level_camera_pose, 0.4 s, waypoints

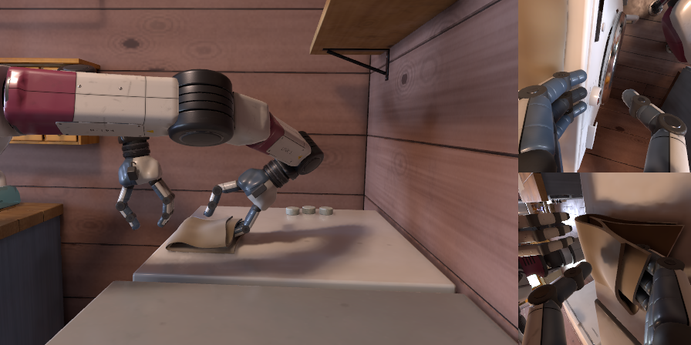R -86 212 885, -77 64 2, 64 77 -1, 32, tips 0 -25 145, 23 24 146, 0 24 146, -23 23 146. L -246 223 918, 17 99 -1, -98 17 -4, 44, tips 0 32 145, 23 -30 146, 0 -30 146, -23 -31 146. Camera 262, 0 12 99, 100 -2 0
R479553471423564502564577499032t500500500i500500500m500500500r500500500 L439556480517599499402517496044t500500500i500500500m500500500r500500500

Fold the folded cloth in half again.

R479555471423564502564577499032i500501500m500501500r500501500 L442556479517599499402517496045t500501500
